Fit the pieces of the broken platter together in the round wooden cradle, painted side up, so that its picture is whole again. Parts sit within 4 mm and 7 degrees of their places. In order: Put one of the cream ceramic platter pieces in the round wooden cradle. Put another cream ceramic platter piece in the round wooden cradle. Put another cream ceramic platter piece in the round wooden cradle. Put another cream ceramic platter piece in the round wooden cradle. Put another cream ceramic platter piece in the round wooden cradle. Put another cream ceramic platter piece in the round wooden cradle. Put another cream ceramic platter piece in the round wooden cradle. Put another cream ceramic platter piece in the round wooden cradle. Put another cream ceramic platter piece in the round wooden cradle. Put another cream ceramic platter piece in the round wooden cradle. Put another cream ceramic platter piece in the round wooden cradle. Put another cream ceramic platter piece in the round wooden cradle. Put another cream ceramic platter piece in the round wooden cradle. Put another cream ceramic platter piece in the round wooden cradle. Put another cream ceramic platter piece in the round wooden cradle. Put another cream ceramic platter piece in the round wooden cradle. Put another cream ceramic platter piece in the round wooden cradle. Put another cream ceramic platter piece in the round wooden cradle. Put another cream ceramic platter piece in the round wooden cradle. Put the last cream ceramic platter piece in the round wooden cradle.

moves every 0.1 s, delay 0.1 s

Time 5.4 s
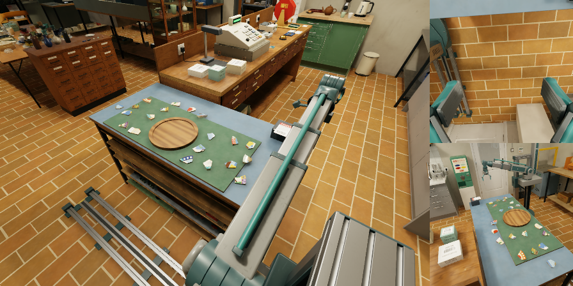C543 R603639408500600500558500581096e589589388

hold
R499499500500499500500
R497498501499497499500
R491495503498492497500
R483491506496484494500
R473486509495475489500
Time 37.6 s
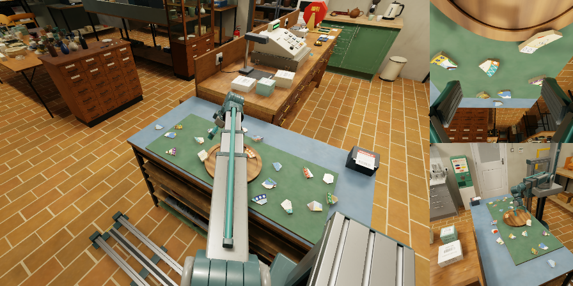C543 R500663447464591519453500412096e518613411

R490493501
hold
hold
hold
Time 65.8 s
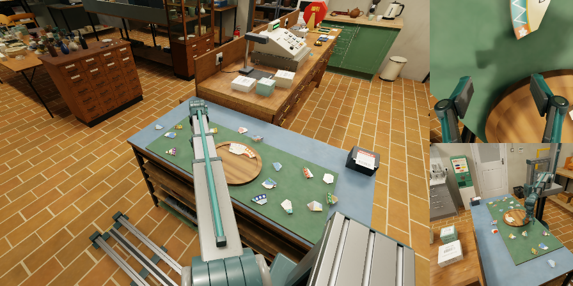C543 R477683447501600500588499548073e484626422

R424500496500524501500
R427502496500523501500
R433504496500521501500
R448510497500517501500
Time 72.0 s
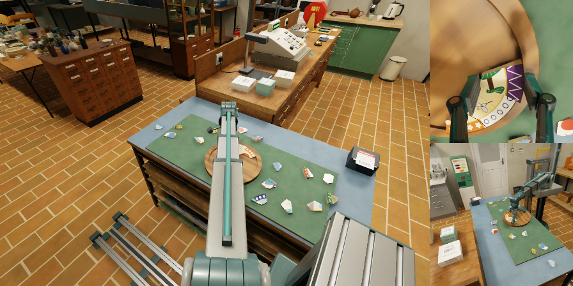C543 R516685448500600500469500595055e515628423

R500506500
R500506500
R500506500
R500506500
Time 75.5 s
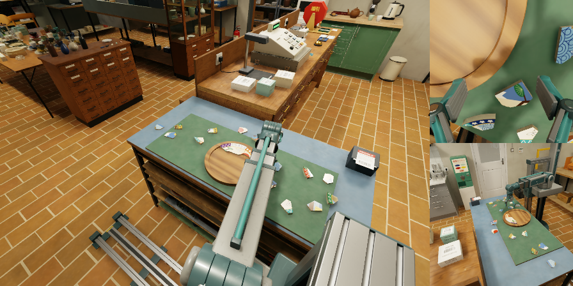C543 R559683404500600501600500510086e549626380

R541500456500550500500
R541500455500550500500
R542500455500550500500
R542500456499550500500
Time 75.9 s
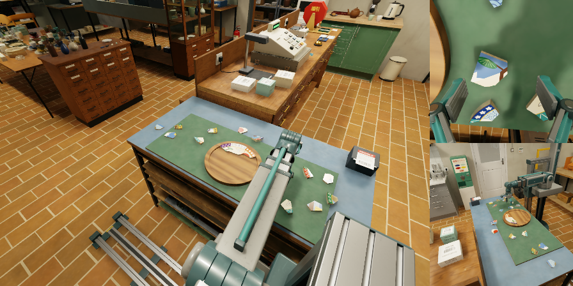C543 R573683389500600501588501453086e560626367

R541500456499551499500
R541500456499551499500
R541499456499550499500
R542499456499550500500
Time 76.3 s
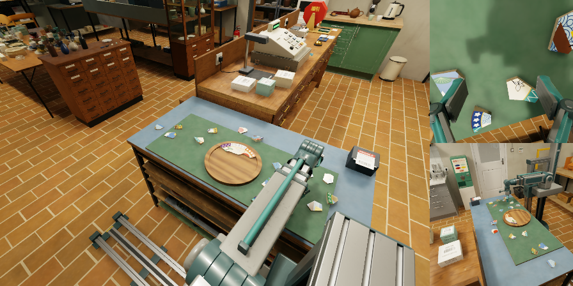C543 R586681374500600500547500412086e570625355

R542500456499550500500
R541500456500550500500
R541500456500550499500
R541501456499550499500
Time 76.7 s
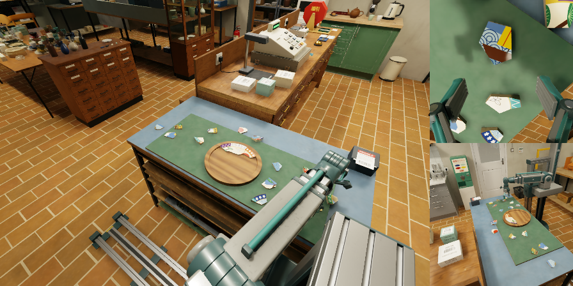C543 R601681359499600500490500401086e582625343

R538506459499546500500
R527507471499533500500
R514505485
hold
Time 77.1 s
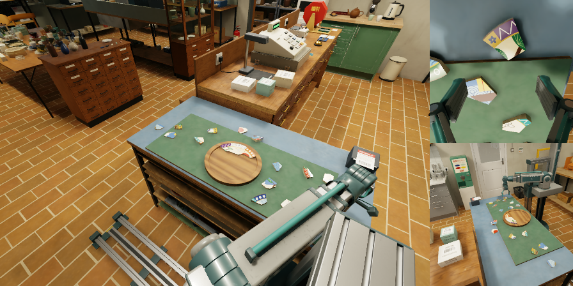C543 R613683346499600500440500420086e593626332

hold
hold
R500500500500500500500
hold
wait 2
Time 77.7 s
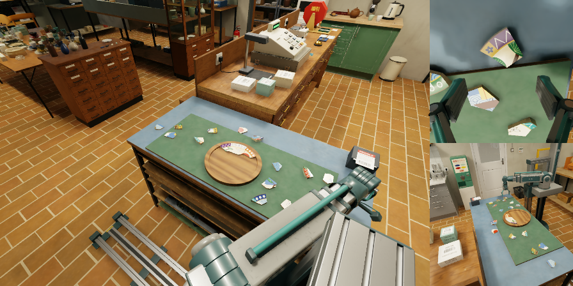C543 R615684344500600500436500423086e594627331

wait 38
B496500500
B484499500
B472499500
B468500500
B477499500
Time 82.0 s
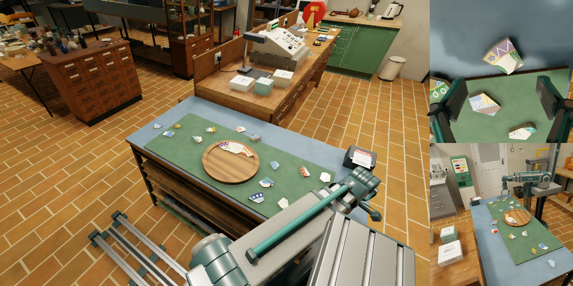C543 R615682342500600500435500424086e594625329

hold
hold
hold
hold
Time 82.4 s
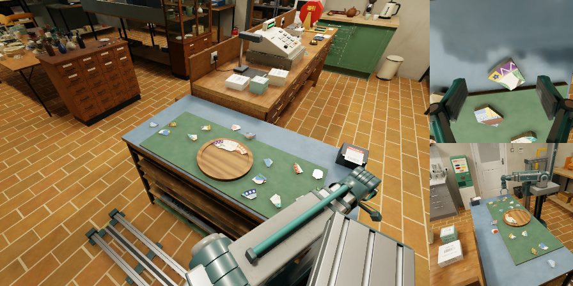C543 R617683345500600500436500423086e596627332

hold
hold
hold
hold
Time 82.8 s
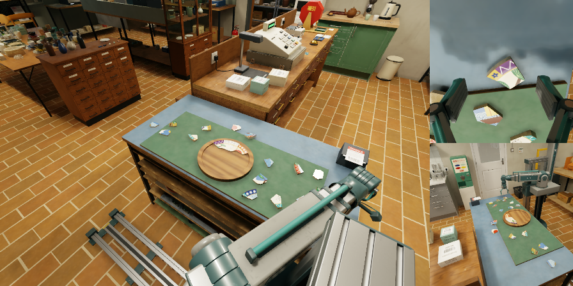C543 R618683345500600500436500423086e597626332

R498503500500502500500
R496507501500505500500
R491514502500511500500
R488519503500515500500
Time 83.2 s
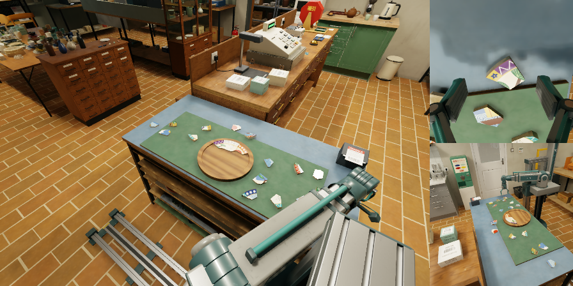C543 R617685345500600500433500425086e596627332

R488518502500515500500
R491514502500511500500
R495508501500506500500
hold
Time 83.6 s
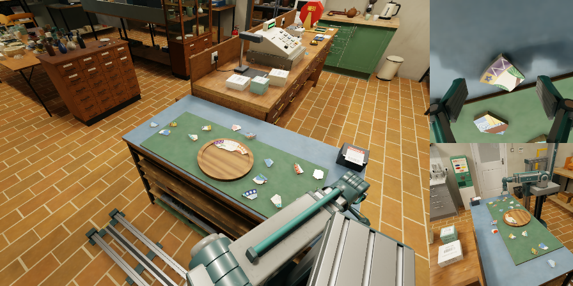C543 R614690346500600500422500437086e593632333

R499501500500501500500
hold
hold
R500504500
R500508501
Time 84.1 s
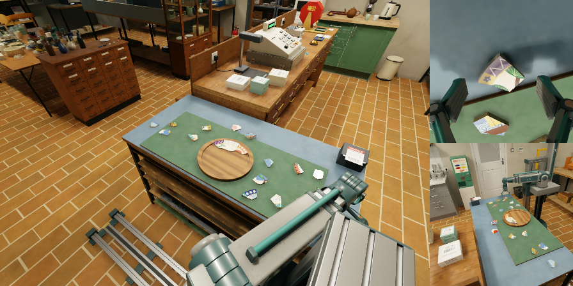C543 R613691346500600500422500438086e592633333

R500513501
R499514501500500500491
R499512500
R500509500
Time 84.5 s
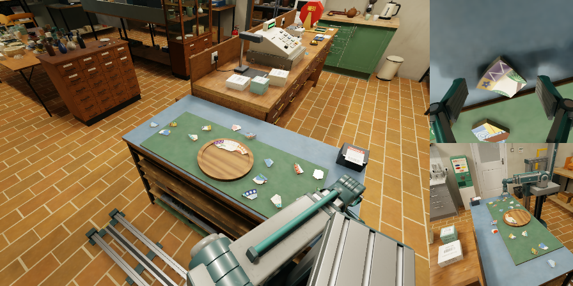C543 R613695346500600500422500438082e592635333

hold
hold
hold
R500500500500500500486
hold
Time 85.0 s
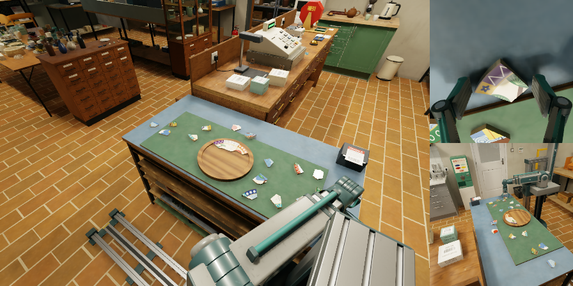C543 R613697346500600500422500438077e592637333

hold
hold
hold
hold
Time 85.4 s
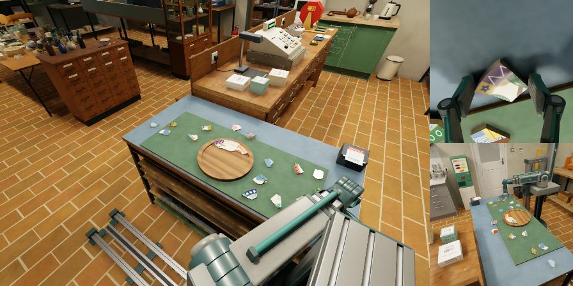C543 R613697346500600500422500438068e593637333

R500500500500500500493
R500500500500500500504
hold
hold
hold
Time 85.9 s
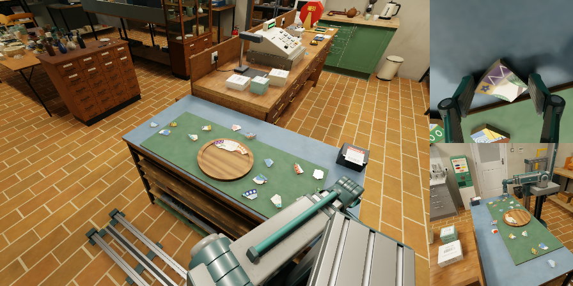C543 R613697346500600500422499438068e593637333

hold
R500497500
R500492500
R499481501
R496472503500498500500
R488469510500493500500
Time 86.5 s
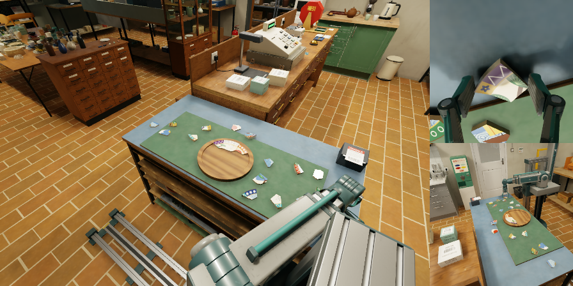C543 R613694347500600500422500438068e592635333

R478471520500487500500
R465481533500478500500
R454490543500472500500
R446496550501467500500
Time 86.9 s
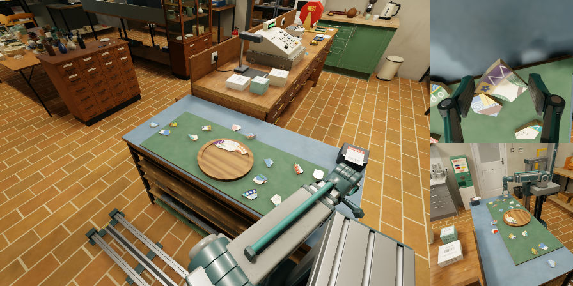C543 R607685352500600500430500428068e587627338

R442499553501465500500
R441500554501464501500
R440500555500464501500
R441500555500463501500
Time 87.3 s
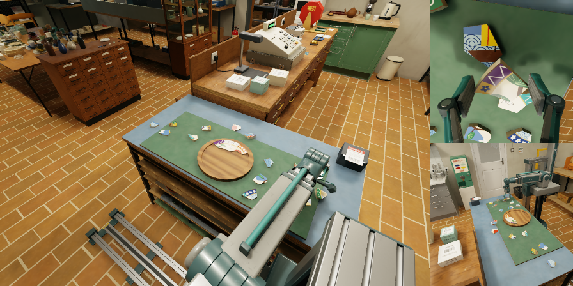C543 R588684370501600500464500407068e571627351

R441500555501463501500
R441501555501463501500
R440501556501464501500
R440500556500464501500
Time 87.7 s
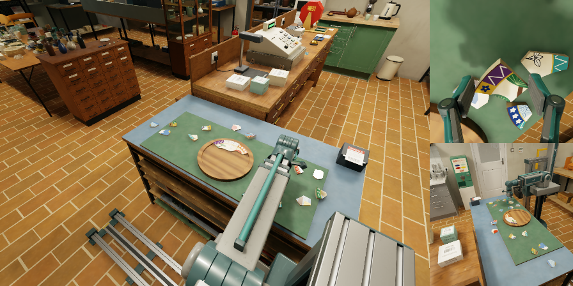C543 R568684388501600500506500400068e556627366

R440500556500464501500
R441500556500463501500
R441500556501463501500
R441500556501464501500
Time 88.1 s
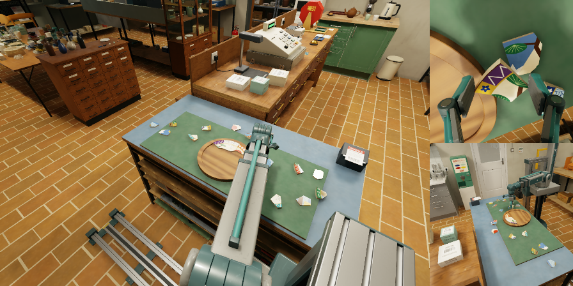C543 R548683407501600499547499412068e540627383

R440500556501464501500
R440500556500464500500
R440501556500464500500
R441500555500464500500
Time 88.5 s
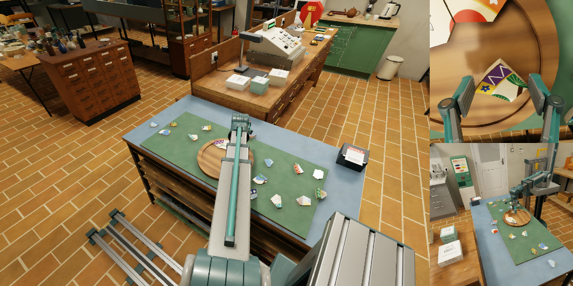C543 R528683425500600500579499439068e524627401

R443501554501465501500
R448502548501468501500
R456503541500473501500
R469504528500481501500
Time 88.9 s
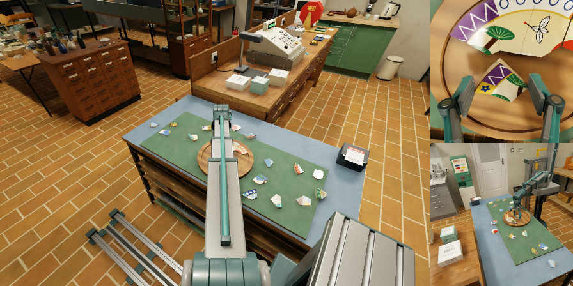C543 R508684443501600500597499476068e508627418

R482504517500489501500
hold
hold
hold
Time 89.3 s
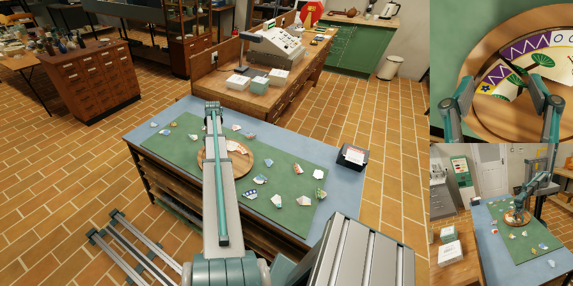C543 R500685451500600500600500493068e501628426

hold
R500501500
R500503500500500499500
R500505500
R500506500
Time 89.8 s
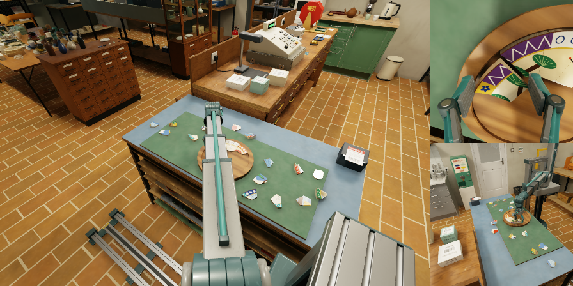C543 R500686451500600500600500493068e501628426

R500506500
R500506500
R500506501
R500505502
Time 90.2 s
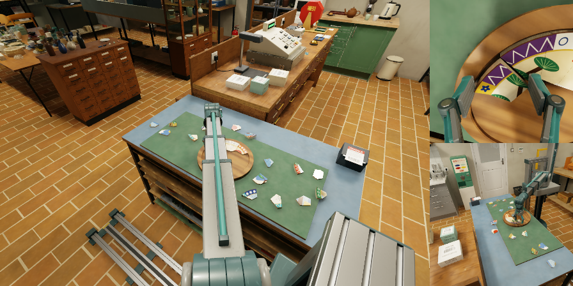C543 R500688451501600500600499493068e501630426

R500504503
hold
R500501501500500500514
R500500500500500500508
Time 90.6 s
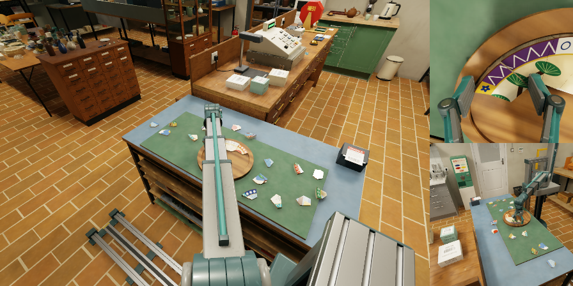C543 R500689452501600500600499493068e501631427

hold
hold
hold
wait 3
R500496500
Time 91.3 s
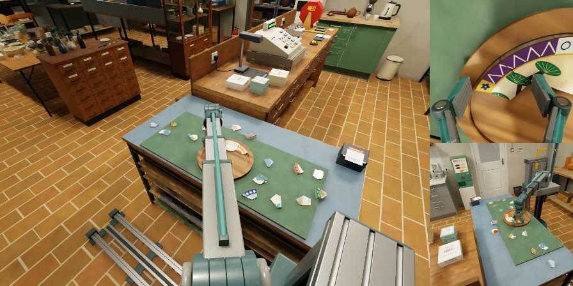C543 R500689452501600500600499493076e501631427

R500491500
R499484501
R499479504500499500500
R496481515500498500500
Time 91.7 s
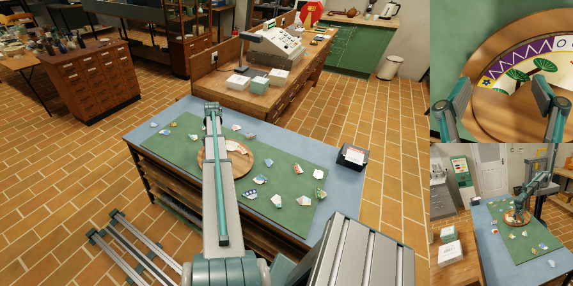C543 R500686452501600500600499493076e501629427

R494488528500497500500
R490495546500496500500
R487498560500495500500
R484499570500494500500
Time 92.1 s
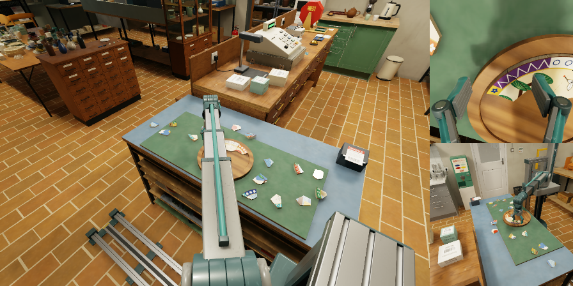C543 R497682462501600500600499497076e499625435

R483500573500494501500
R484502571500494501500
R486505565501494500500
R489510552501495500500
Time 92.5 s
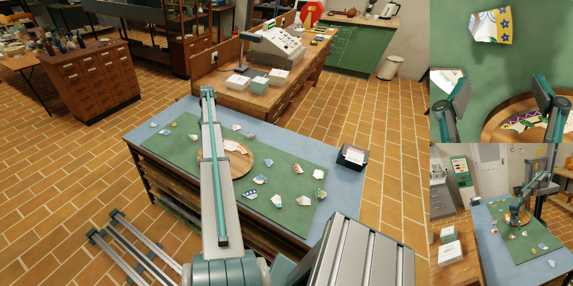C543 R492682486500600500600500504076e494625459

R492515536
R495515520
R498511509500499500500
R499506502
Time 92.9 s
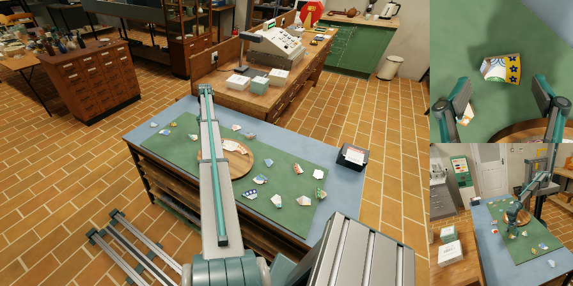C543 R489686498500600500600500508076e491629473

hold
hold
hold
R500504500
R500508500
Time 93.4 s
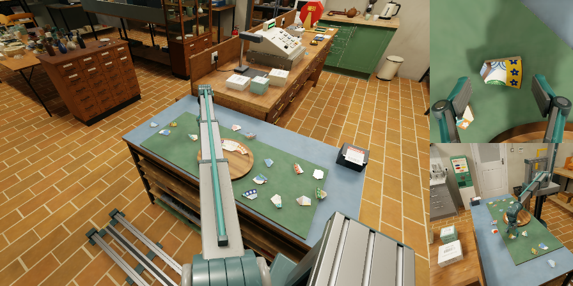C543 R489687499500600500600500508076e491630474

R499513500500499500500
R499515500500499500492
R500513500
R500510500
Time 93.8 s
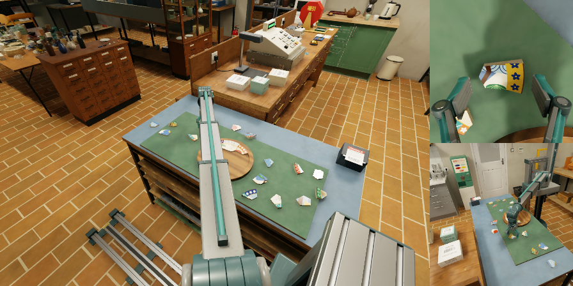C543 R489691499500600500600500509076e491633474

hold
hold
hold
R500500500500500500485
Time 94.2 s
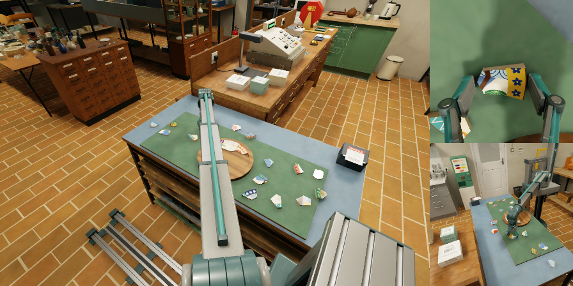C543 R489693499500600500600500509068e491635474

hold
hold
hold
hold
hold
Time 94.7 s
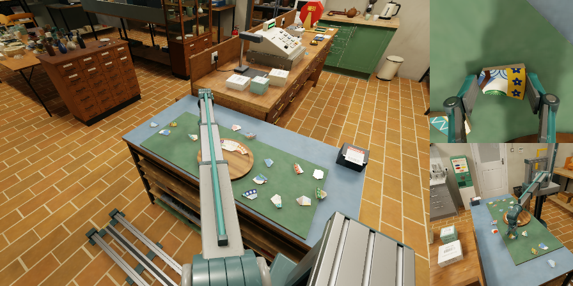C543 R489693499500600500600500509060e491635474

R500500500500500500492
hold
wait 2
R500496500
R500491500
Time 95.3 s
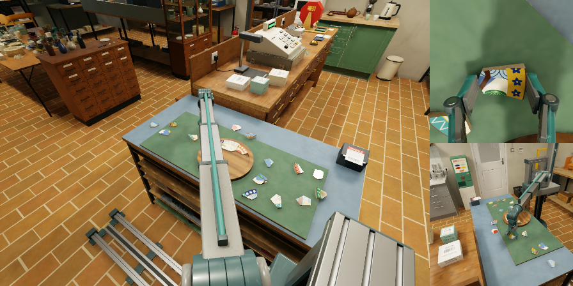C543 R489693499500600500600500509060e491635474

R500482500
R500474498500497500500
R501475493500491500500
R501480487500482500500
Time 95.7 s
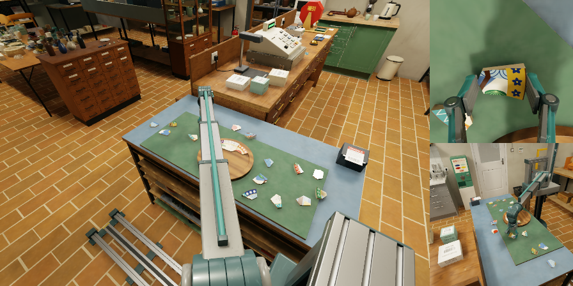C543 R489688498500600500600500510060e491631474

R502489478500471500500
R503495471500462500500
R504499467500456500500
R504500465500453500500
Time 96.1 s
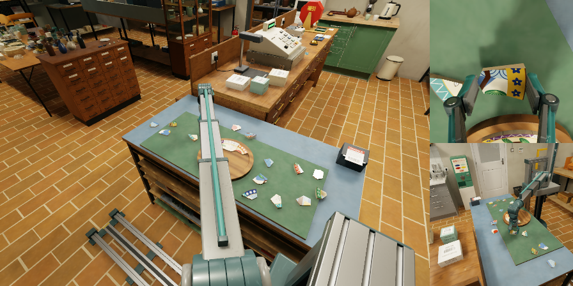C543 R490683492500600500593500538060e492626467

R504500464500452500500
R504500464500451500500
R504500464500451500500
R504500464499451500500
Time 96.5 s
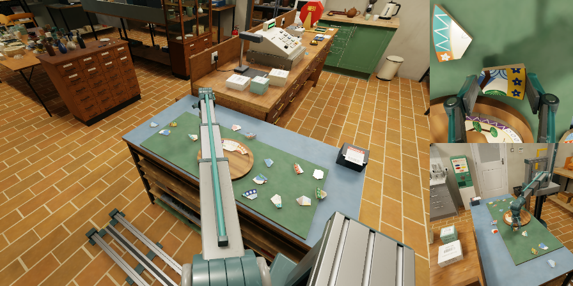C543 R491683480500600501559500581060e493626455

R504500464499451500500
R504500464500451500500
R504500464500451500500
R504500463500451500500
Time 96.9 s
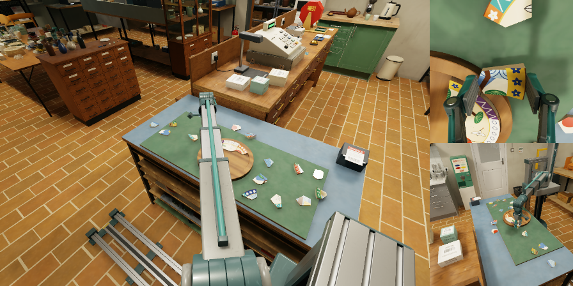C543 R492683468500600500505500600060e495626443

R504500463500451500500
R505499464500451500500
R504499464500451500500
R504500465500453500500
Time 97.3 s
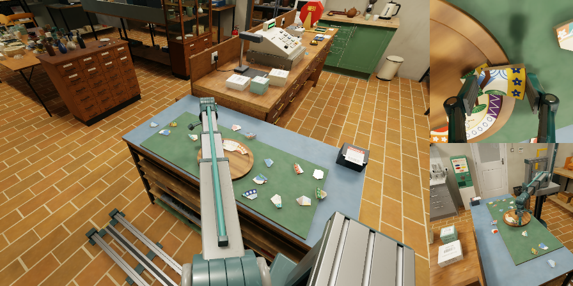C543 R494683456500600500450500586060e496626431

R504502468500457500500
R503504473500464500500
R502504482500475500500
R501504489500485500500
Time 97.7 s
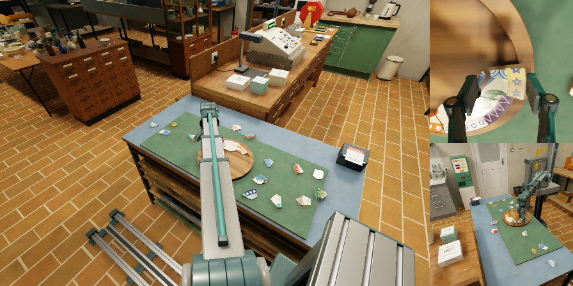C543 R495684445500600500414500550060e497627420

R501502495500493500500
hold
R500500500500499500500
hold
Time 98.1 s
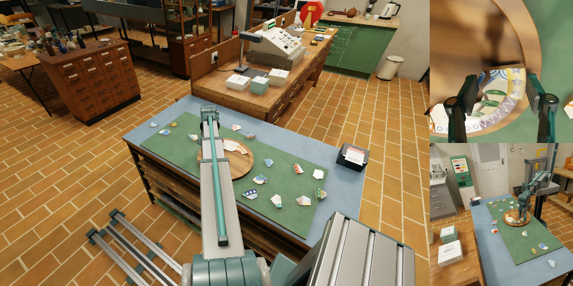C543 R495685442500600500408500538060e498628417

hold
hold
R500501500
R500503500
R500505500
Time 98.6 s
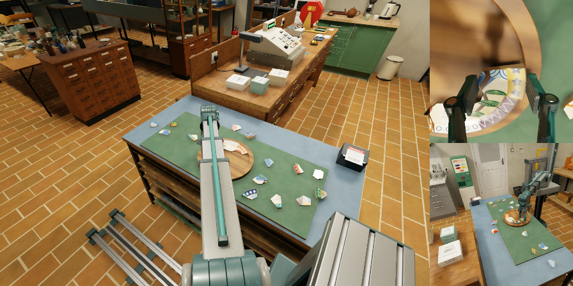C543 R495685442500600500407500538060e498628417

R500506500
R500507500
R500507500
R500506500
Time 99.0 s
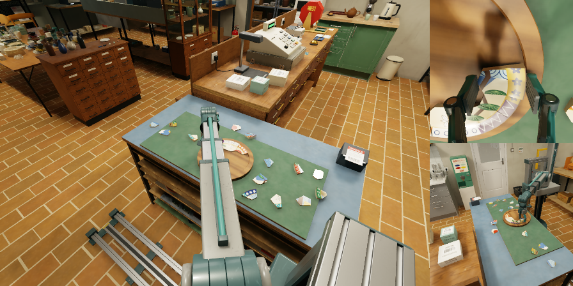C543 R495687442500600500407500538060e498629417

R499505502
hold
R499502502
R500501501500500500514
